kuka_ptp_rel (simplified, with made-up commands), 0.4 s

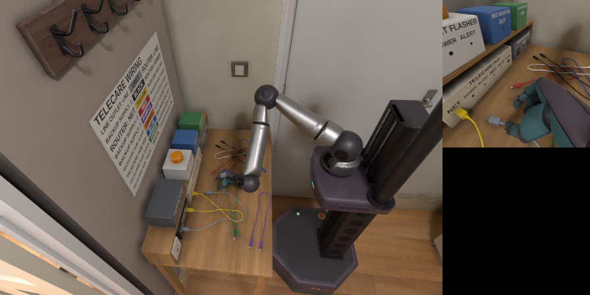R joints 26 72 54 113 54 -84 9, 560 32 867, 58 10 -81, 17 -98 0, 15, tips 15 25 125, 15 68 125, 6 44 74, -10 40 66, -22 39 59. Torso joints 728. Base. Camera 394 685 1845, 14 -67 -73, -99 -13 -6

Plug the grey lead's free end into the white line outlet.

PTP_REL {A1 -2.86, A2 4.23, A3 -2.73, A4 -6.49, A5 -2.08, A6 2.14, A7 -0.43}
GRIP(15.0)
